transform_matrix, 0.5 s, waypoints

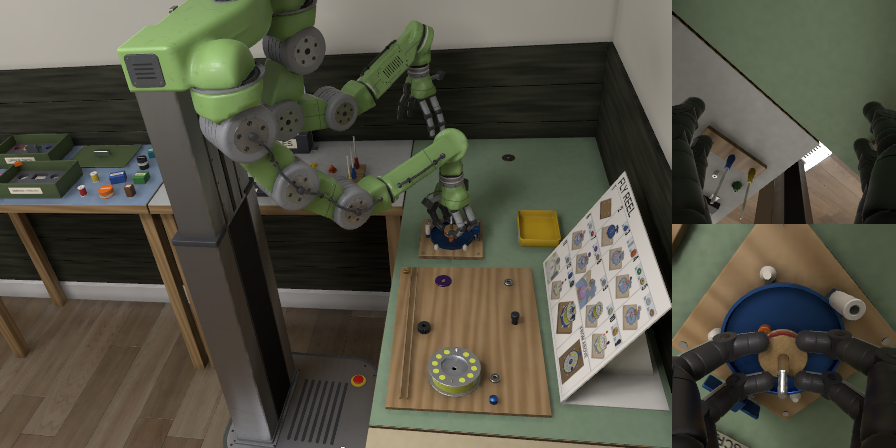R 441 167 32, 0 0 -100, -73 68 0, 18, tips 18 -18 130, 18 17 130, -18 15 130, -18 -16 130. L 333 485 179, 0 0 -100, 70 -71 0, 126, tips 18 74 147, 18 -74 147, -18 -74 147, -18 74 147. Base. Camera 538 -1178 1041, -24 78 -58, 97 21 -12
right matrix: -0.680 -0.733 -0.001 0.441 -0.733 0.680 -0.003 0.167 0.003 -0.001 -1.000 0.032; gripper: 0.018; thumb: 0.018 -0.018 0.130; index: 0.018 0.017 0.130; middle: -0.018 0.015 0.130; ring: -0.018 -0.016 0.130
left matrix: 0.712 0.703 0.001 0.333 0.703 -0.712 -0.003 0.485 -0.001 0.002 -1.000 0.179; gripper: 0.126; thumb: 0.018 0.074 0.147; index: 0.018 -0.074 0.147; middle: -0.018 -0.074 0.147; ring: -0.018 0.074 0.147
base: 0.000 0.000 0.000

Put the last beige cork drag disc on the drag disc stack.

right matrix: -0.680 -0.734 0.002 0.441 -0.734 0.680 -0.002 0.166 0.000 -0.003 -1.000 0.031; gripper: 0.019; thumb: 0.018 -0.019 0.130; index: 0.018 0.018 0.130; middle: -0.018 0.016 0.130; ring: -0.018 -0.017 0.130
left matrix: 0.712 0.703 0.000 0.333 0.703 -0.712 -0.002 0.485 -0.002 0.002 -1.000 0.179
